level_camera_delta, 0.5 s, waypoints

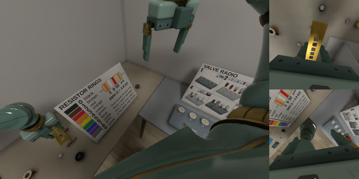R 90 146 281, 0 100 0, 91 0 41, 110. L -405 500 128, 0 100 0, 58 0 81, 42. Base. Camera 609, 0 77 64, 100 0 0

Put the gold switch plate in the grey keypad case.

R500500500 L499499490500505500490 B500500500
